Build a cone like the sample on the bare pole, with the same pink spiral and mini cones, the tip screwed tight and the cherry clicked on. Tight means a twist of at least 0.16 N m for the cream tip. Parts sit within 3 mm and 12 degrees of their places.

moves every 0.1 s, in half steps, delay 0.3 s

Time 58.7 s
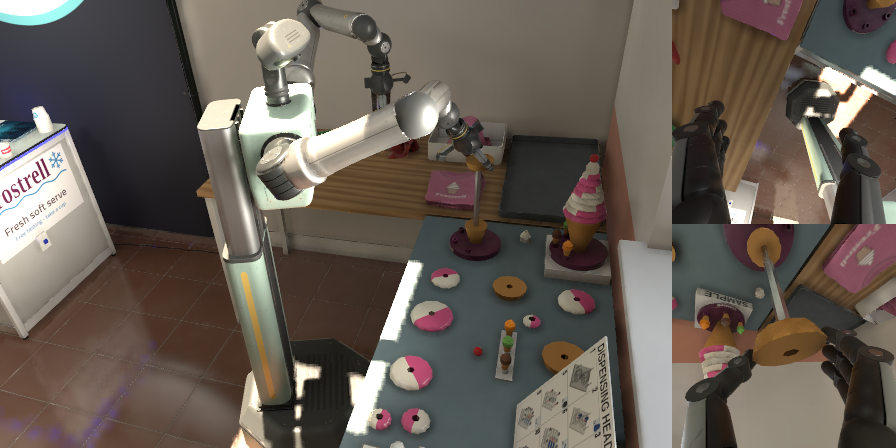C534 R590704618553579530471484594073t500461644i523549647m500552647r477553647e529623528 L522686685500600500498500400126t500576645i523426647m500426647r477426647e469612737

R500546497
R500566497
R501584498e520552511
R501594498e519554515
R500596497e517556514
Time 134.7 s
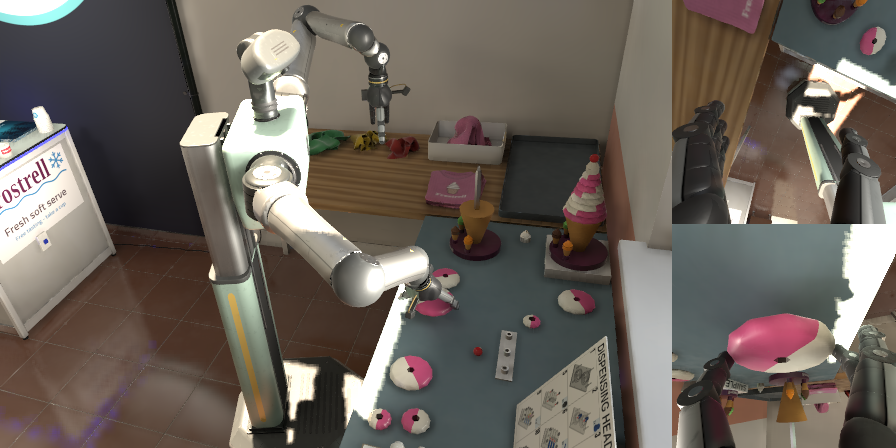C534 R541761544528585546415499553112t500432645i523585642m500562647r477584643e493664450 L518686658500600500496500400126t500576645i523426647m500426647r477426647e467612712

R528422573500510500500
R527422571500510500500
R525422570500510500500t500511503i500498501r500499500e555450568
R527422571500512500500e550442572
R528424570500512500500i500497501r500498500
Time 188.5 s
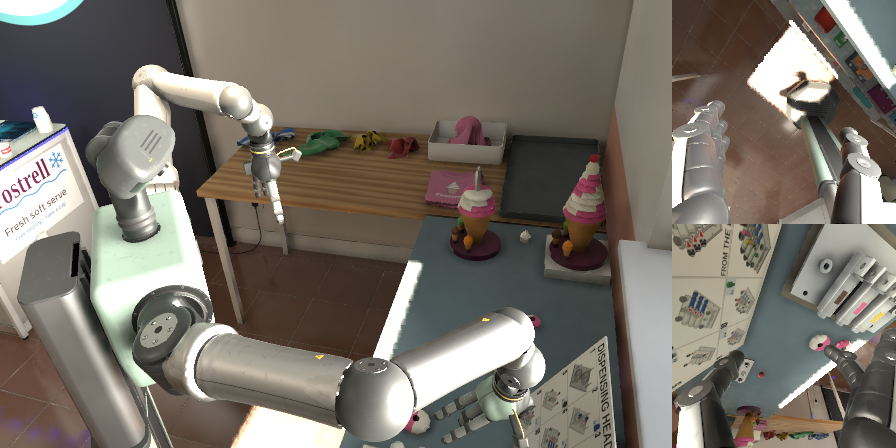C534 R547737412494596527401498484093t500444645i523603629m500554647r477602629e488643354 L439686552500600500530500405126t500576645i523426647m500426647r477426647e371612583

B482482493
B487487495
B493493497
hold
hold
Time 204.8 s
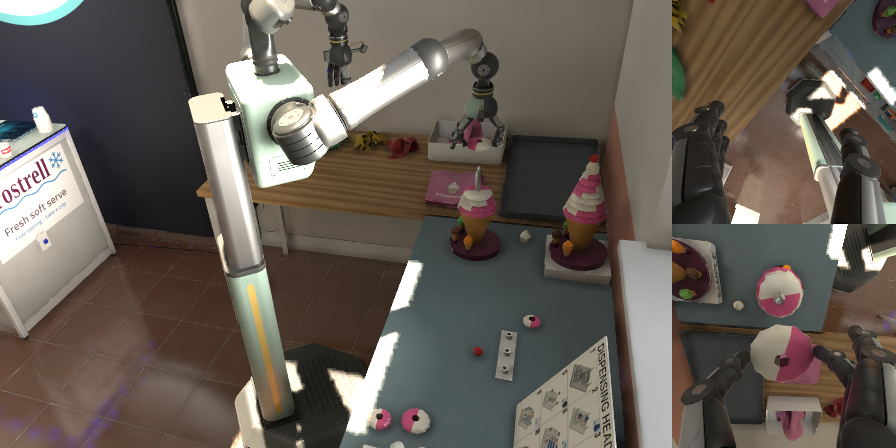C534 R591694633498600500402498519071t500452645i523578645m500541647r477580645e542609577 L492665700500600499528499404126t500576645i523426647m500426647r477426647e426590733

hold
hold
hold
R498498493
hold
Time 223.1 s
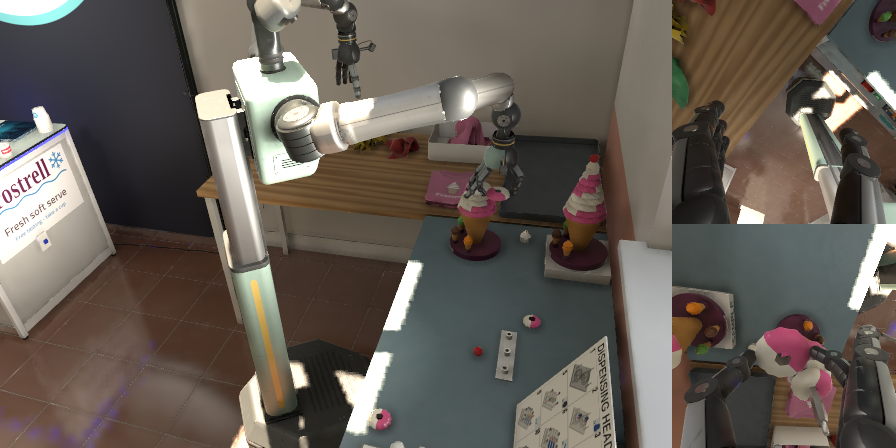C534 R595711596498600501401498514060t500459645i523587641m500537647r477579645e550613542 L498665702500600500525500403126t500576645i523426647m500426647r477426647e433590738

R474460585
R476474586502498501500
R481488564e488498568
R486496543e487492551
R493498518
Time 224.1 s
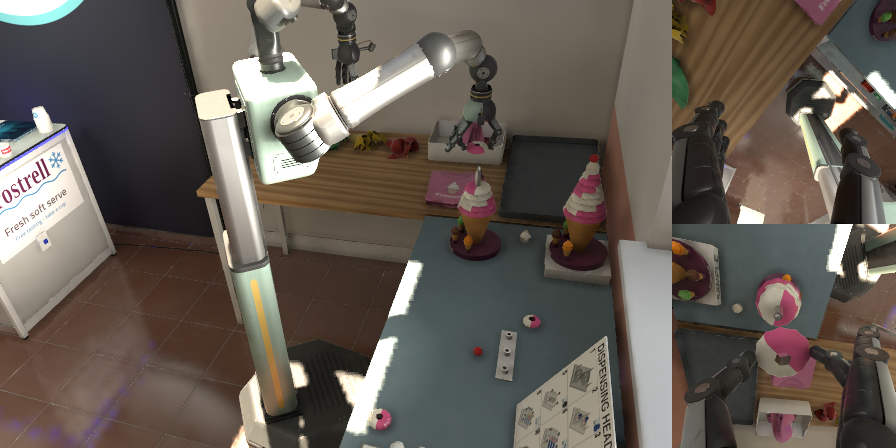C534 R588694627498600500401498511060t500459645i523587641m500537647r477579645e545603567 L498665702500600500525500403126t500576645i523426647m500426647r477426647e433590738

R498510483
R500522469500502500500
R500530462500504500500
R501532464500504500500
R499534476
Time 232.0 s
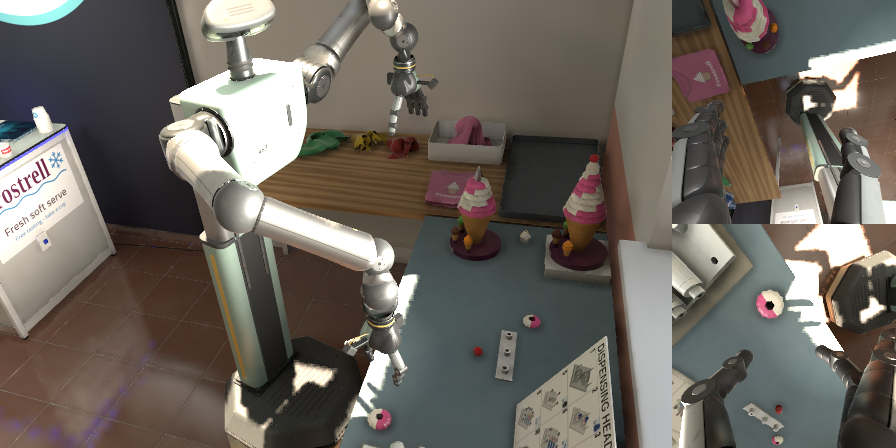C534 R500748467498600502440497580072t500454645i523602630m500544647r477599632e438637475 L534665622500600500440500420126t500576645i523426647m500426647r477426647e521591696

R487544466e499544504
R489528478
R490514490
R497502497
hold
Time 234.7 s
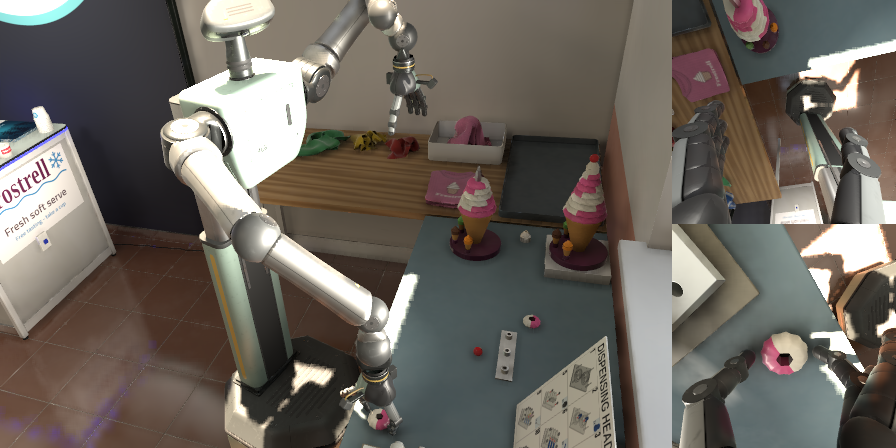C534 R495778457499600501438499578066t500457645i523602629m500541646r477598633e442658480 L534665623500600500440499420126t500576645i523426647m500426647r477426647e521591695

Rt500510500m500489500
Rt500512500m500488500
Rt500503500m500497500
R493506505t500506500i500497503m500493499r500502498
R493504505t500509499i500494505m500489498r500499501
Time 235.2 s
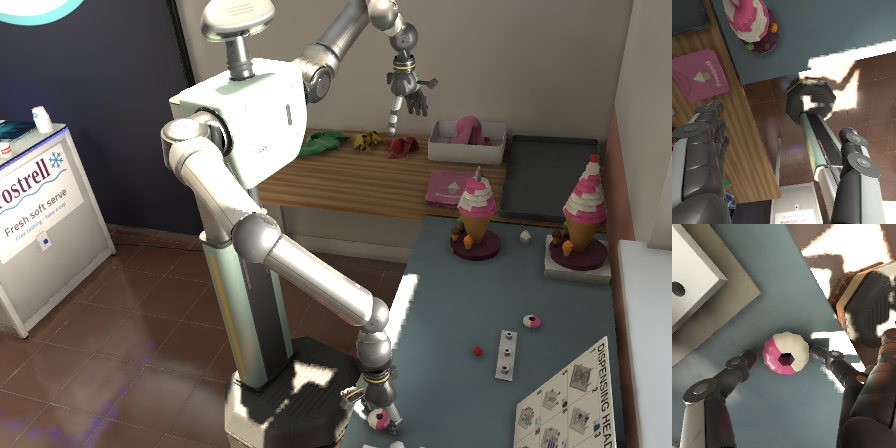C534 R496778457499600501438499578057t500460644i523602629m500535646r477598633e442658480 L534665623500600500440500420126t500576645i523426647m500426647r477426647e521591695

R493502505t500510499i500494505m500488498r500496503
Rt500511499i500494505m500488498r500495504
Rt500512499i500494505r500494504
Ri500493505r500494504
Ri500493505
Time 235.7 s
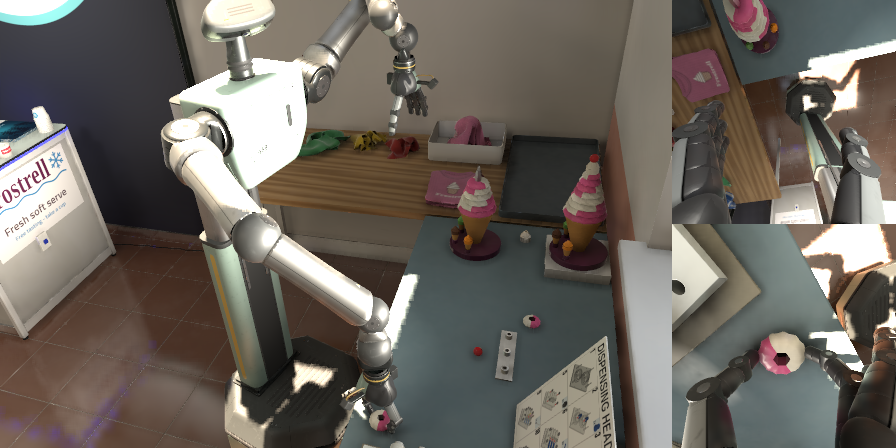C534 R496778457499600501438499578051t500462645i523596634m500531646r477594636e442658480 L534665623500600500440500420126t500576645i523426647m500426647r477426647e521591696

R495500503i500494504m500488497r500495503
R495484503i500494504r500495503
R496464505
R504444508i500498501m500486497r500496502
R510434519
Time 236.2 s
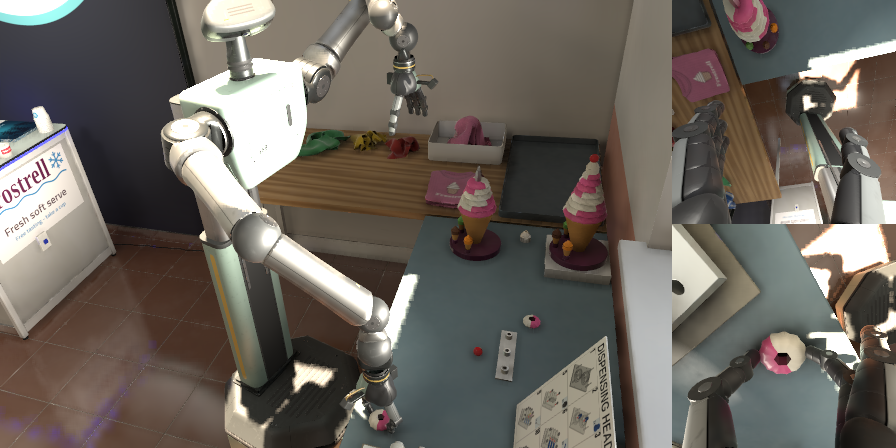C534 R495777457498600501438498578050t500464645i523587641m500532647r477586641e441657479 L534665623500600500440500420126t500576645i523426647m500426647r477426647e521591696

R523434532
R531444538i500499501r500497501
R528458536502498501500
R519474524
R508488512i500503498r500497501
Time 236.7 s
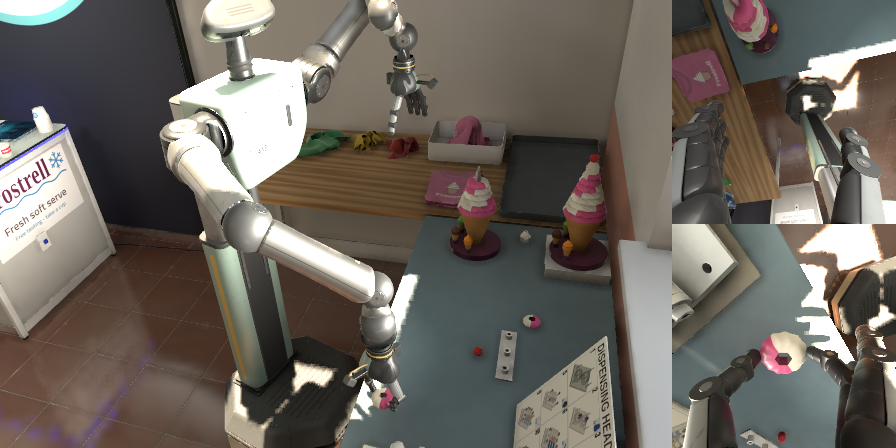C534 R500761463499600501438498578050t500464645i523585642m500532647r477582644e441647477 L534665623500600500440500420126t500576645i523426647m500426647r477426647e521591696

hold
hold
hold
Ri500499500
B501500505
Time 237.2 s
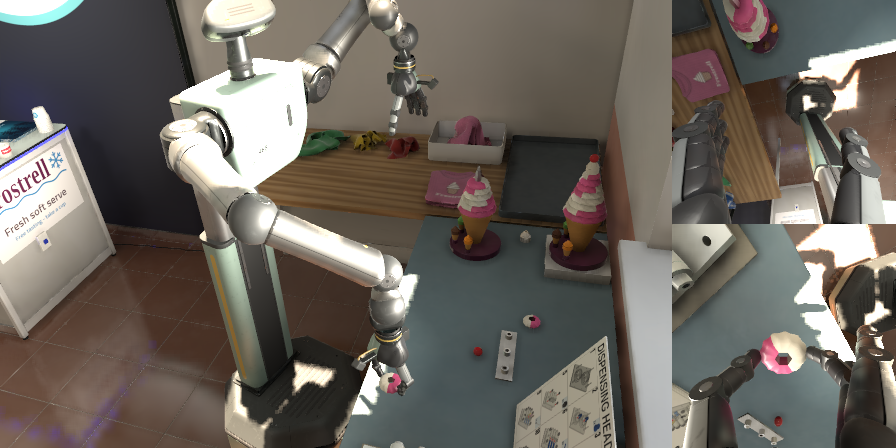C534 R503758466498600502437497578050t500464645i523587641m500532647r477578645e442645478 L534665623500600500440500420126t500576645i523426647m500426647r477426647e521591696

Ri500498501 B502500514
Ri500496502 B503499525
B505498535
B507498544
R499498502i500496502 B507498551
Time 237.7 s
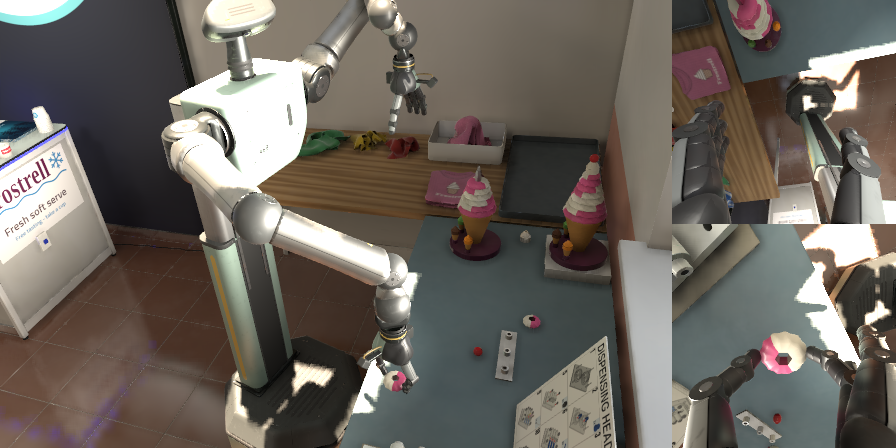C534 R509758469498600502434497575050t500464645i523585642m500532647r477578645e448645478 L534665627500600500444500417126t500576645i523426647m500426647r477426647e518591699

B508498559
B509498567
B510498572
B511498575
B511498576
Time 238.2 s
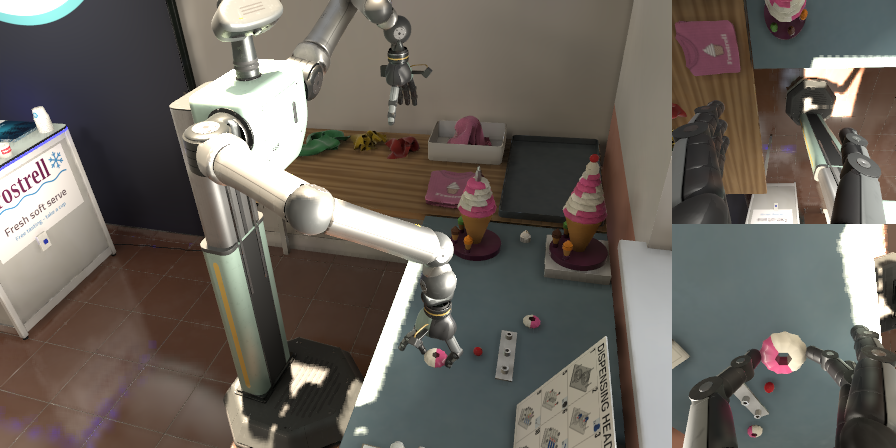C534 R539758488498600502420497560050t500464645i523580644m500532647r477578645e478645484 L531665647500600500462500407126t500576645i523426647m500426647r477426647e500591715

B511498579
B511497579
B511497577
B511498573
B510498569
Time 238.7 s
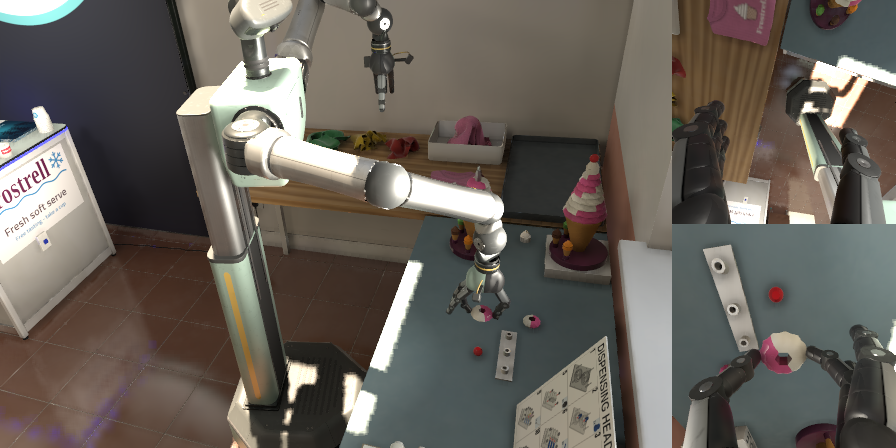C534 R574758525497600501406497534050t500464645i523580645m500532647r477578645e516645503 L519665675500600500491499400126t500576645i523426647m500426647r477426647e470591730

B509498564
B508498556
B507499548
B506499541
B504499532
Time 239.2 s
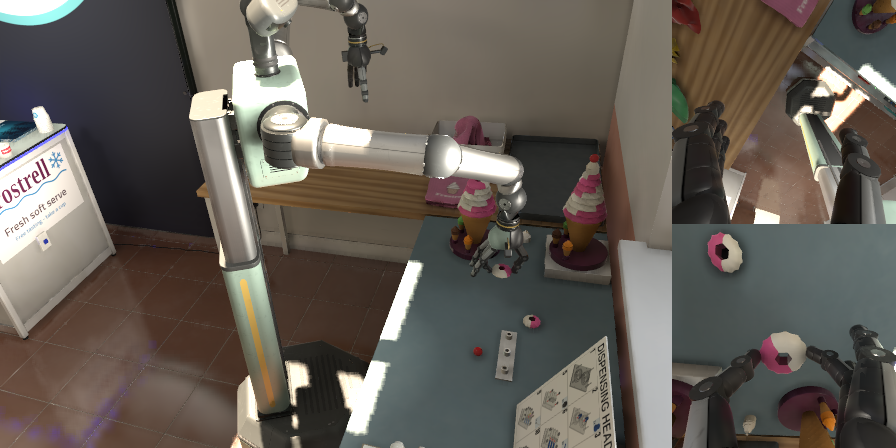C534 R594758564497600500400497509050t500464645i523580645m500532647r477578645e544645528 L503665695500600499517499401126t500576645i523426647m500426647r477426647e441591736

B503499522
B501499511
hold
hold
hold
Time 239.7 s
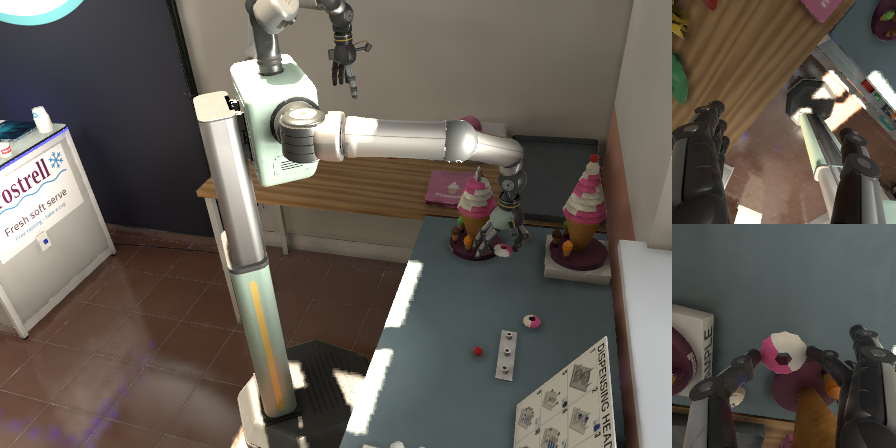C534 R599758582497600500400497498050t500464645i523580645m500532647r477578645e553645541 L495665702500600499527499404126t500576645i523426647m500426647r477426647e429591736

hold
hold
R498480499500510500500
R497460497500522500500
R497436497500536500500
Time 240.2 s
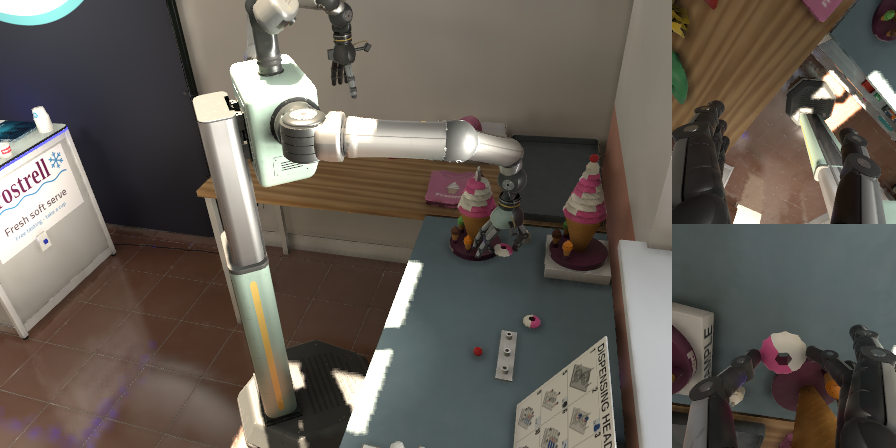C534 R599758582497600500400497498050t500464645i523580645m500532647r477578645e553645541 L495665702500600500527500404126t500576645i523426647m500426647r477426647e429591736

R497418497500548500500
R498408499500554500500
R497406497500556503500
R497406500500556503500e496444492
R496408502499556502500e496436499
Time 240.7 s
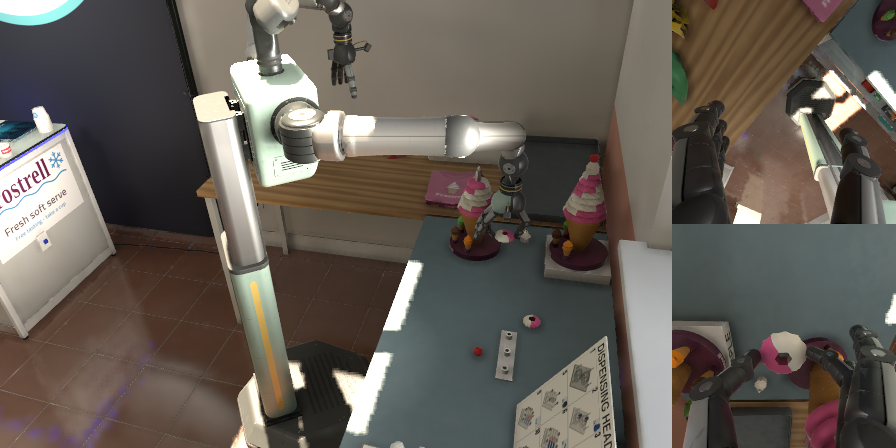C534 R599740582498600501406498534050t500464645i523580645m500532647r477578645e552638533 L495665702500600500527500404126t500576645i523426647m500426647r477426647e429591736

R495410506499556502500e493432505
R492418509499556502500e492440509
R493424518500556500500e491444514
R491434524502556501500e492448522
R492440529500556503500e493456528
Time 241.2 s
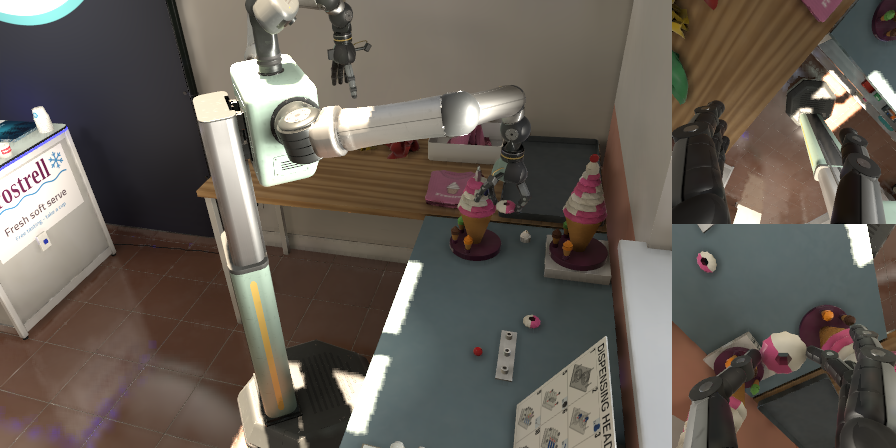C534 R599716583498600502437498578050t500464645i523580645m500532647r477578645e550621531 L495665702500600500527500404126t500576645i523426647m500426647r477426647e429591736

R489448535499556502500e495466532
R487456544499556502500e497474539
R485464550499556502500e496476543
R484470557500556500500e498480550
R484476564500556500500e497484554
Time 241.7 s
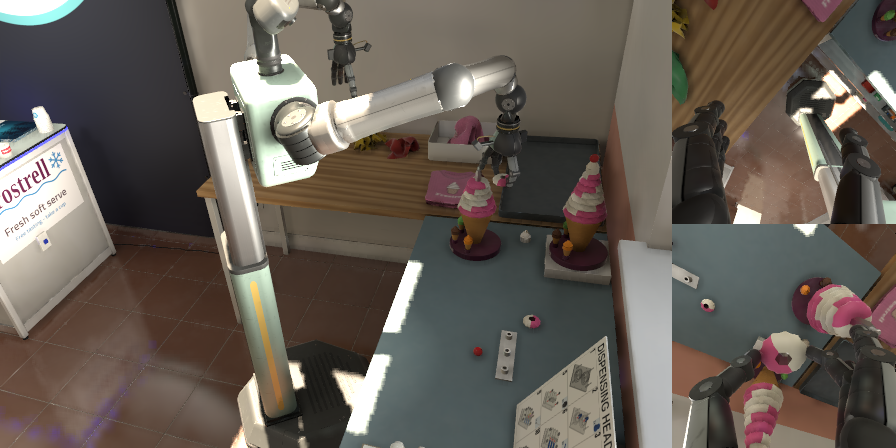C534 R597700593499600503486497599050t500464645i523580645m500532647r477578645e548609538 L495665702500600500527500404126t500576645i523426647m500426647r477426647e429591736

R483484569500554500500e497490560
R482492566500548500500e498500556
R485498553502536501500e500506547
R490500531502524501500e499502533
R494498513500512500500
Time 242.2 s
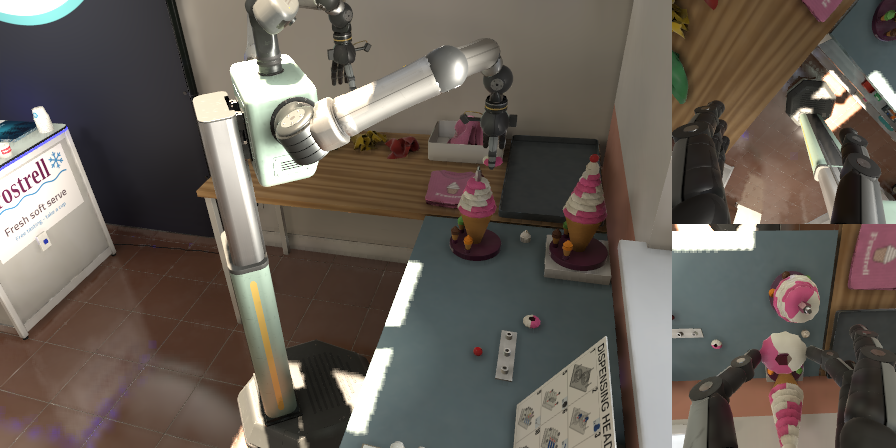C534 R594695611501600502537498593050t500464645i523580645m500532647r477578645e548605552 L495665702500600500527500404126t500576645i523426647m500426647r477426647e429591736

R497498500501504498500
R498498496
hold
R498498499500500500500
hold
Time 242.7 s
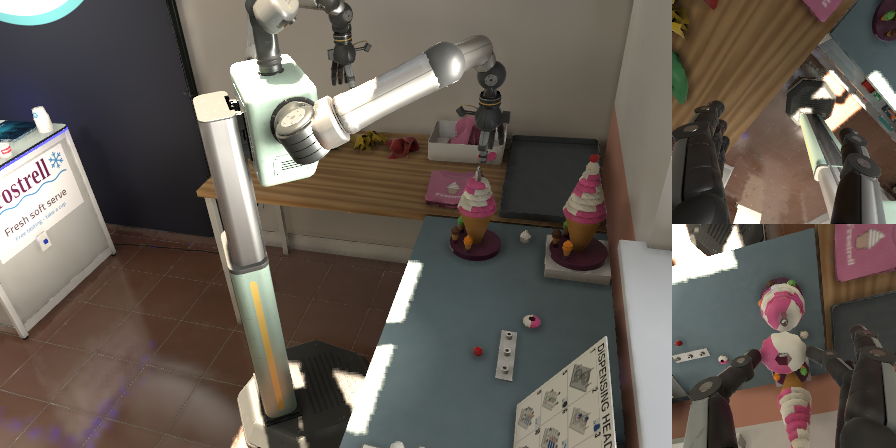C534 R593695616501600502547497588050t500464645i523580645m500532647r477578645e548605555 L495665702500600500527500404126t500576645i523426647m500426647r477426647e429591736

hold
hold
hold
hold
R498498496
R499498494
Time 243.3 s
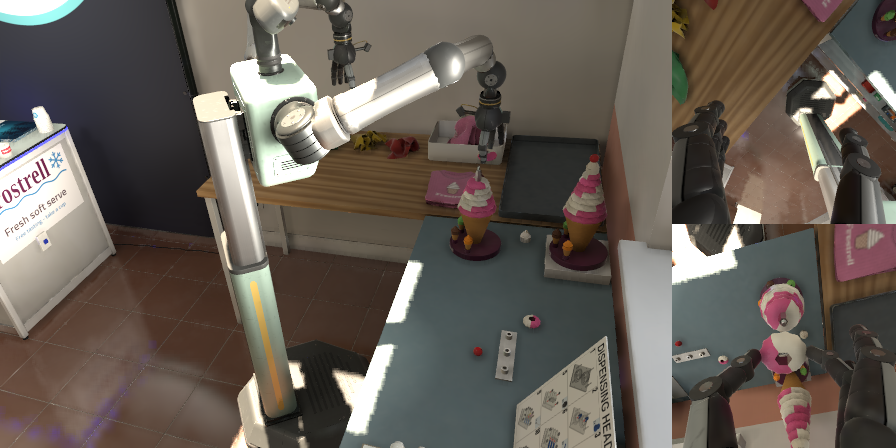C534 R593695616501600502547497588050t500464645i523580645m500532647r477578645e548605555 L495665702500600499527499404126t500576645i523426647m500426647r477426647e429591736

hold
hold
hold
R488512505500498500500
R477526512
R476534514500498500500
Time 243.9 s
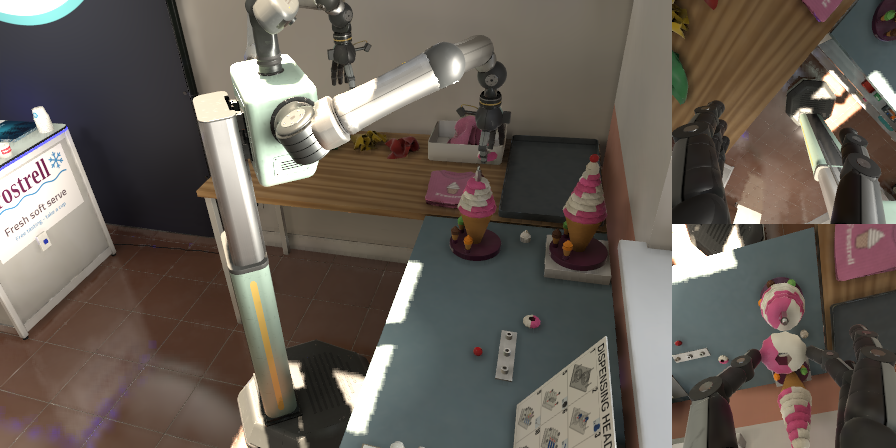C534 R593695615501600502547497588050t500464645i523580645m500532647r477578645e548605555 L495665702500600500527500404126t500576645i523426647m500426647r477426647e429591736

R481536510500498500500
R488532505
R494532501
R497532497
R498530496
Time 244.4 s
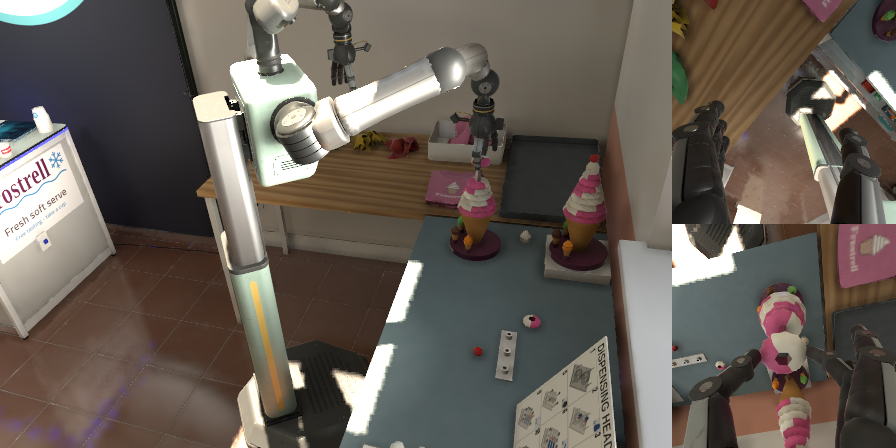C534 R589703619501600502546498589050t500464645i523580645m500532647r477578645e549610556 L495665702500600499527499404126t500576645i523426647m500426647r477426647e429591736

R498528496
R500528497
R498528496
R499522494e501508508
R499512494t500509498i500499500m500487497e499502507
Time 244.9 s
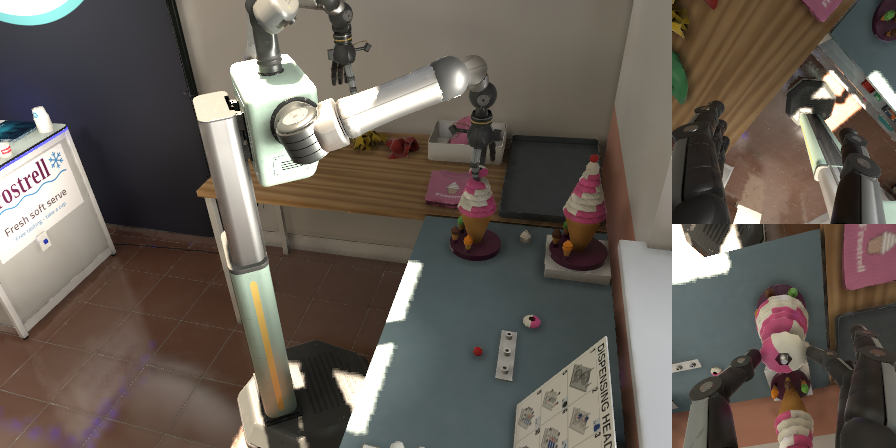C534 R588712619501600502546498589050t500465645i523580645m500533647r477578645e551615557 L495665702500600500527500404126t500576645i523426647m500426647r477426647e429591736

hold
hold
hold
R500496497t500506499i500499500m500489498
Rt500502500i500499500m500496500
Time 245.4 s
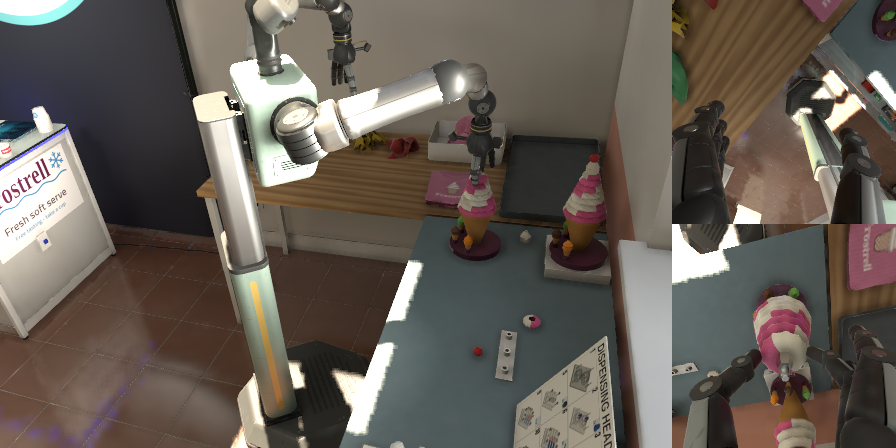C534 R588716619501600502546498589050t500465645i523579645m500533647r477578645e551616557 L495665702500600500527500404126t500576645i523426647m500426647r477426647e429591736

Rt500499500i500501500m500501500
Ri500501500
R500494497t500499500m500501500
R497490497t500499500
R489478501t500497500m500503500
R483462502t500496500i500509495m500504500r500509495
R482440493t500496500i500514492r500517491
R484428479i500516490r500517490
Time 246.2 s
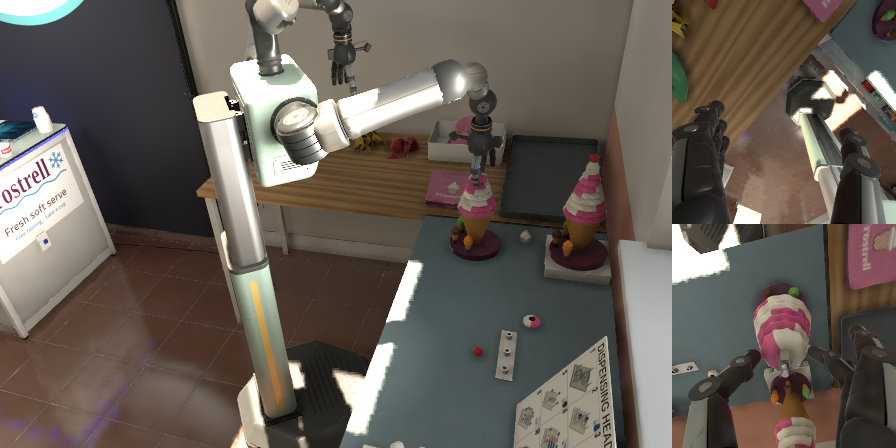C534 R588714619501600502546498589054t500463645i523579645m500535647r477578645e550615557 L495665702500600500527500404126t500576645i523426647m500426647r477426647e429591736

R495438465i500515490r500513491
R505460450i500510492r500509493
R513488431i500506495r500507494e497488451
R520512416500502500500i500502498e498500439
R522534407i500504496e501516436
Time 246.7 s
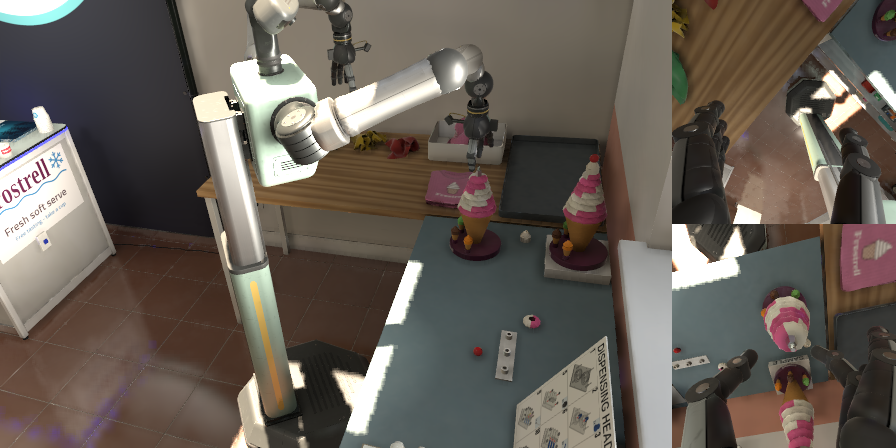C534 R585700616502600502546497589061t500460645i523596635m500539647r477595635e548607551 L494665702500600499527499404126t500576645i523426647m500426647r477426647e429591736

R521550406500502500500i500504496
R518556412
R519562414500502500500r500501500
R519566417
R520566416500502500500
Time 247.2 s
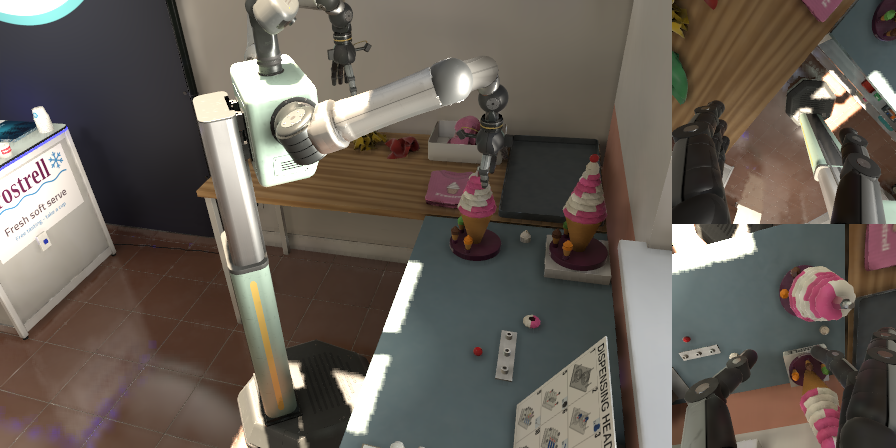C534 R590707591501600503547497588062t500459645i523599633m500539647r477602629e548611531 L495665702500600500527500404126t500576645i523426647m500426647r477426647e429591736

R519566417501502498500i500504496e497548453
R517568416
R519566417501502498500e495550465
R519566417500504500500e494556467
R519568417i500504496e495548475
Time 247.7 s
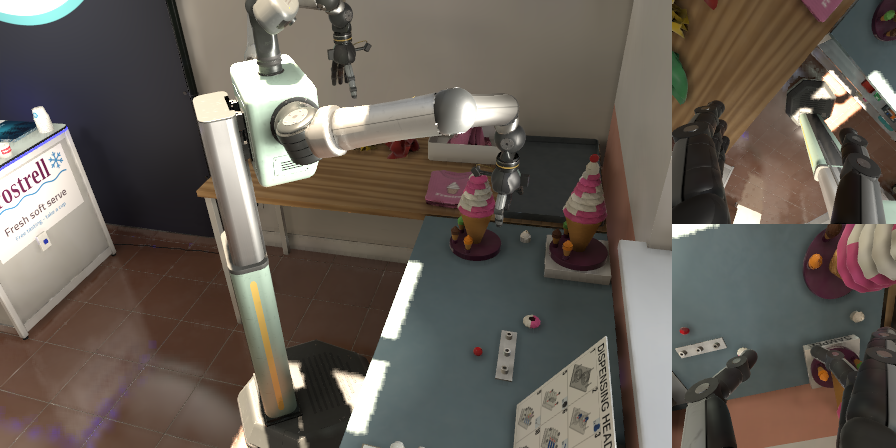C534 R595725568501600503548497588062t500459645i523598633m500539647r477603629e546623517 L495665702500600500527499404126t500576645i523426647m500426647r477426647e429591736

R518568419
R519564420500502497500
R516566417i500506494e491552482
R516564420501502498500
R515562425i500504496
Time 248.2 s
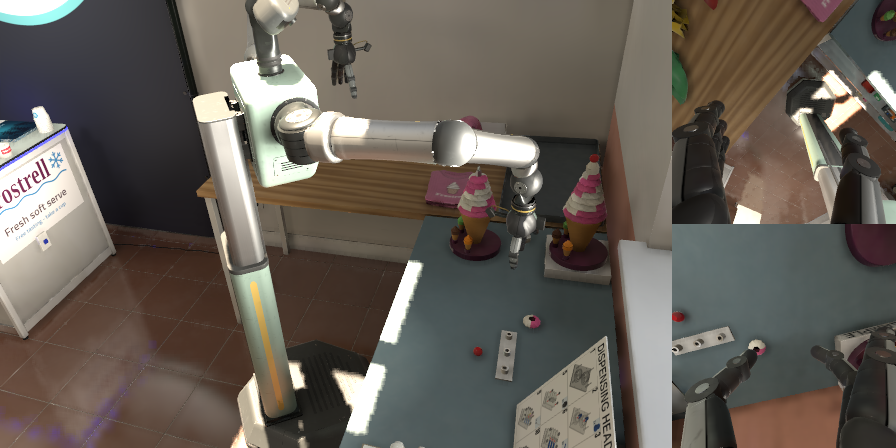C534 R600742548501600503550497587062t500459645i523598633m500539647r477603629e545633511 L495665702500600500527500404126t500576645i523426647m500426647r477426647e429591736

R512544445i500504496
R508530462
R504514483498502499500i500504496
hold
hold
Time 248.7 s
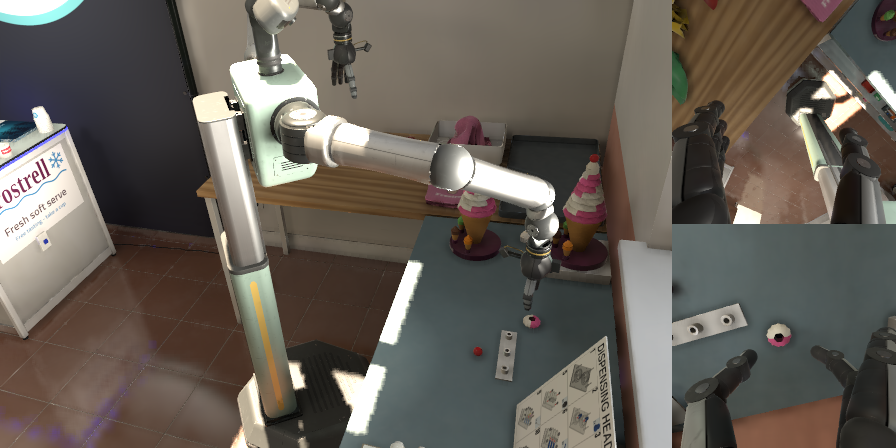C534 R604760526501600503551497586062t500459645i523598633m500539647r477603629e543645508 L495665702500600500527500404126t500576645i523426647m500426647r477426647e429591736

R497496500
Ri500504496
hold
hold
Ri500506494
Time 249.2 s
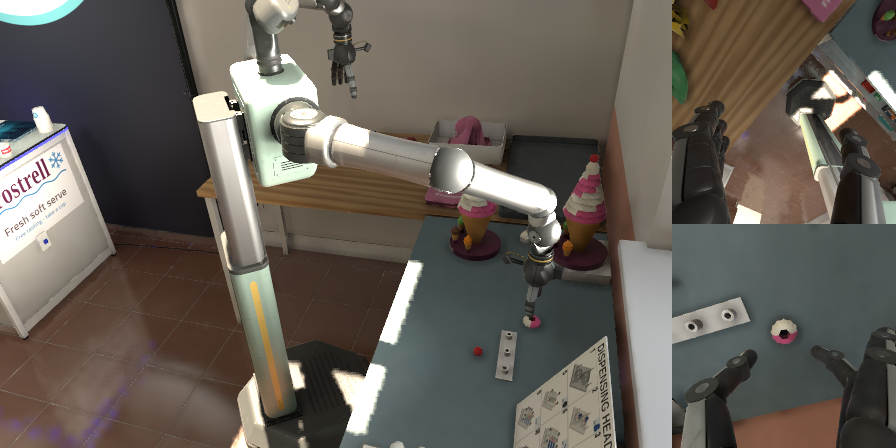C534 R605761525501600503552497586062t500459645i523598633m500539647r477603629e543646508 L495665702500600500527500404126t500576645i523426647m500426647r477426647e429591736

R497498503
R496498505i500504496
R497498503i500504496
hold
Ri500504496
hold
R497502500t500502500m500498500
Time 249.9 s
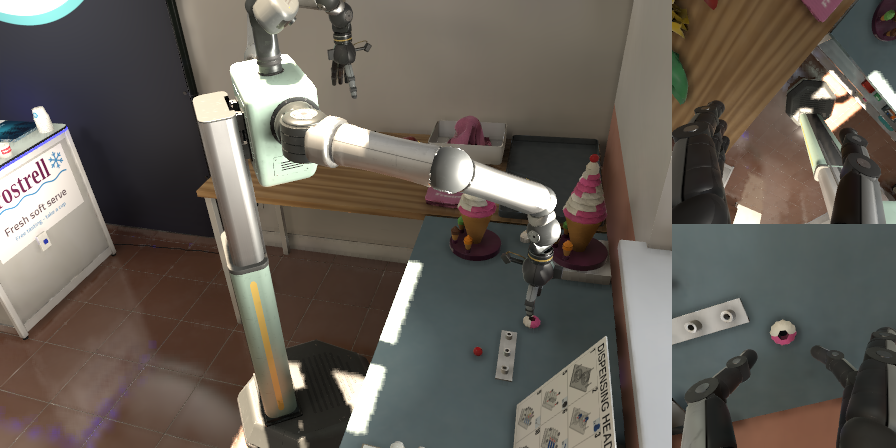C534 R605761525501600503552497586062t500459645i523598633m500539647r477603629e543646509 L495665702500600500527500404126t500576645i523426647m500426647r477426647e429591736

R497514500t500505500i500504497m500492499r500499501
R499530502t500501500i500504496m500499500r500500499
R500544500t500501500m500501500
R500550500m500502500
R499550502r500502498
R499544502r500502498
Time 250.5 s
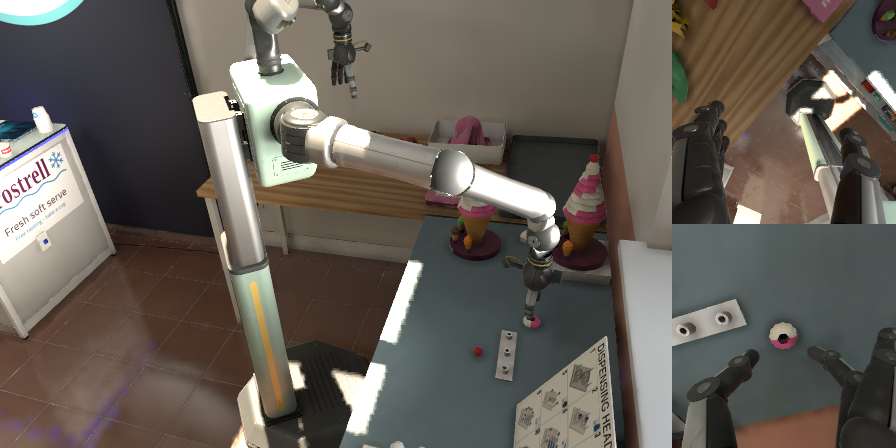C534 R605768526501600503552497586057t500462645i523601630m500536647r477601631e544650512 L495665702500600500527500404126t500576645i523426647m500426647r477426647e429591736

R497534500
R497520500
R498508499r500502498
hold
hold
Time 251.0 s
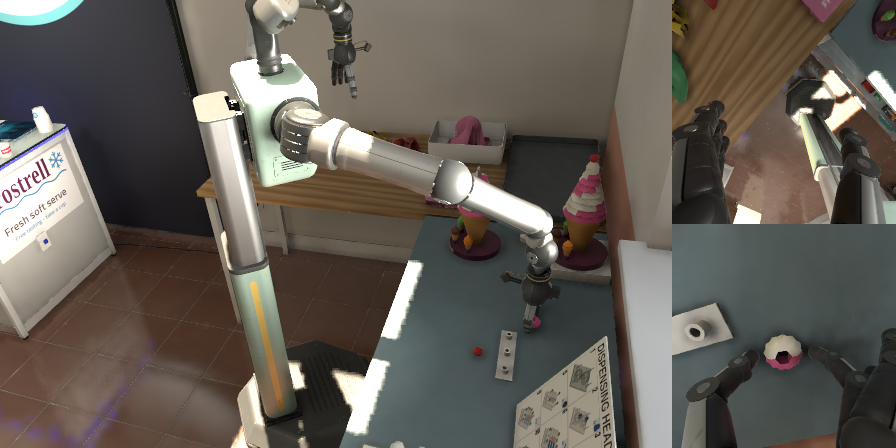C534 R605778526501600502552498586057t500462645i523602629m500536646r477598633e545658517 L495665702500600500527500404126t500576645i523426647m500426647r477426647e429591736

Rt500501500m500499500r500506495
R498504499t500504500m500496500
Rt500508500m500492500
Rt500511500m500490500
Rt500512500m500489500
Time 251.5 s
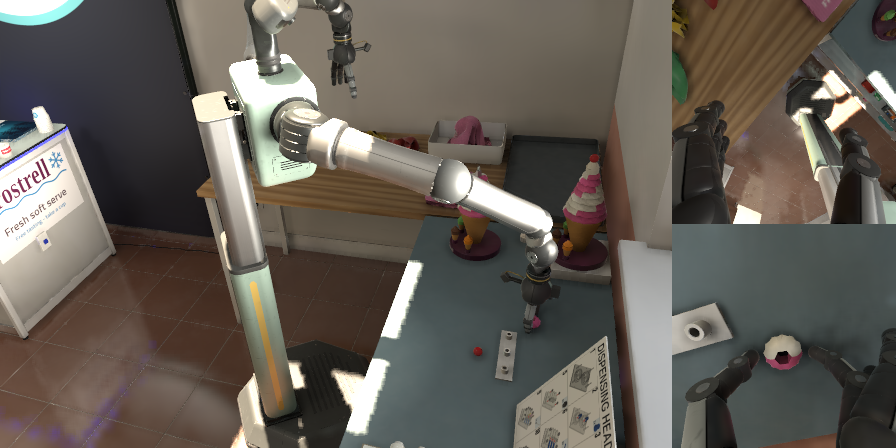C534 R605778526501600501552498586057t500462644i523602629m500536646r477599633e545658518 L495665702500600500527500404126t500576645i523426647m500426647r477426647e429591736

Rt500511500m500495500
Rt500501500m500499500
R497502503t500503499i500499502m500493498r500499501
Rt500506498i500496503m500488496r500496504
R497502500t500509498i500494505m500486496r500492507
Ri500494505m500488497
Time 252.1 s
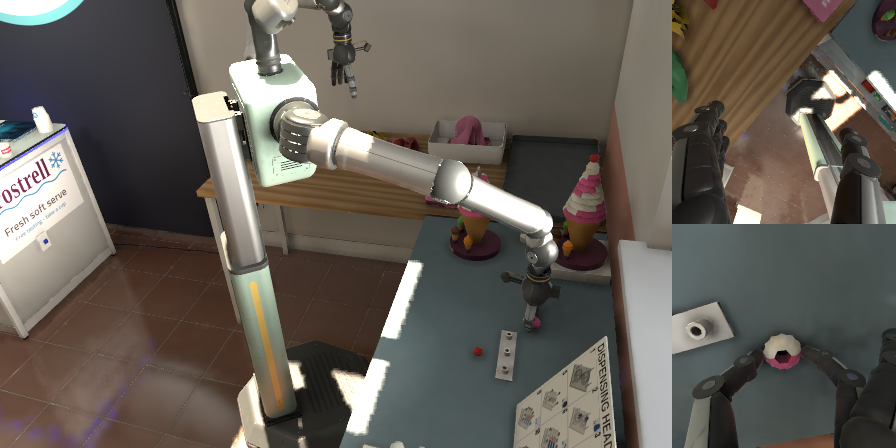C534 R605778525501600501552498586043t500467645i523602629m500528647r477603629e545658518 L495665702500600500527500404126t500576645i523426647m500426647r477426647e429591736

Ri500494505r500493505
R497498500i500493505r500493505
R497480500i500493504
R496456502i500493504r500493504
R496432507i500493504e497446475
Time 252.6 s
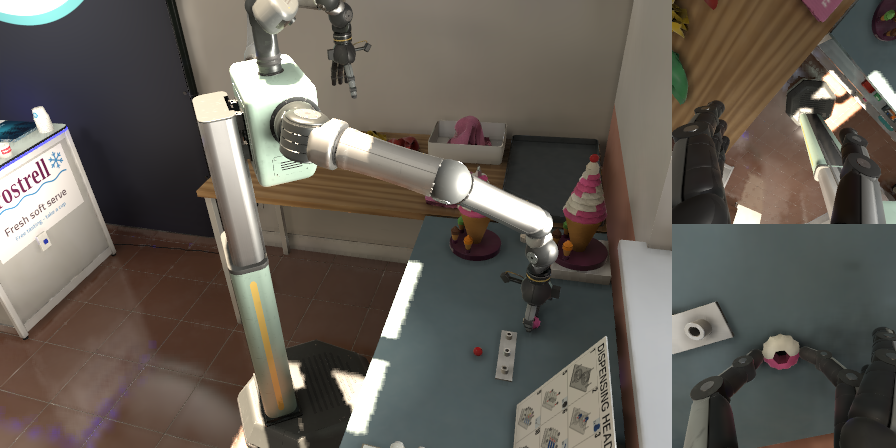C534 R605778526501600502552498586040t500467644i523595636m500525646r477593637e545658517 L495665702500600500527500404126t500576645i523426647m500426647r477426647e429591736

R494420516i500493504r500495503
R494424523i500494503r500495503
R492434532i500494503r500495502
R491438542
R489438551500502500500i500496502r500498501
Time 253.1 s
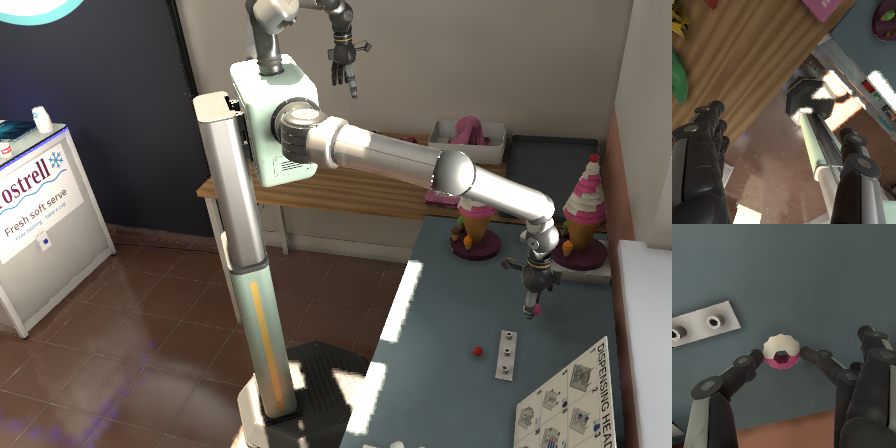C534 R605763528502600503552497586040t500468644i523584642m500525646r477585642e544646510 L495665702500600500527500404126t500576645i523426647m500426647r477426647e429591736

R486434564r500497501
R486430574
R484430580499502502500e514464527
R482434581e515466535
R484438583e515470538
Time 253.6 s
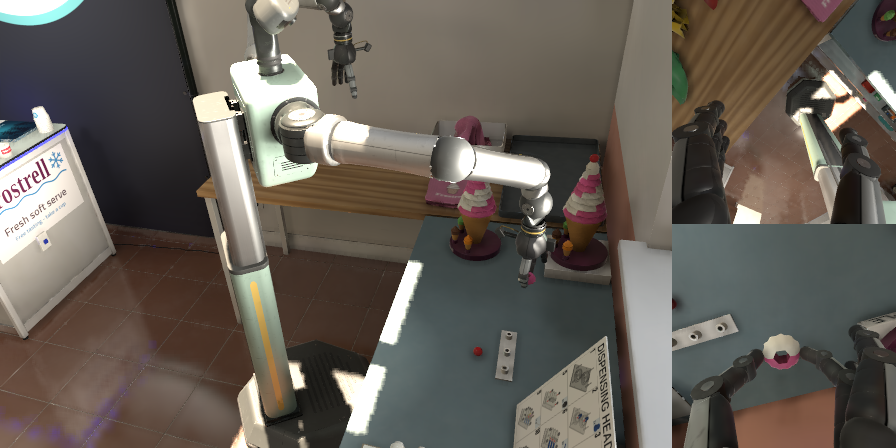C534 R603746543502600503552497585040t500468644i523578645m500525646r477579645e544637509 L495665702500600500527500404126t500576645i523426647m500426647r477426647e429591736

R484438585502502501500e514472540
R484440585e514474545
R483442584e515476551
R481442586500502500500e514472558
R481444586e512466564
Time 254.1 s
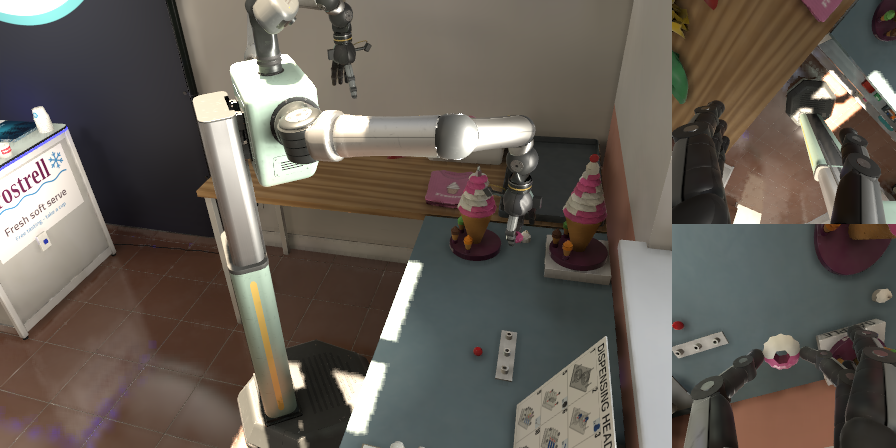C534 R600728566502600503554497584040t500468644i523578645m500525646r477577645e548628519 L495665702500600500527500404126t500576645i523426647m500426647r477426647e429591736

R483440587e508458569
R484440585502502501500e504454573
R483442584e499452577
R484444583e496460577
R482444581500500500500e491458580
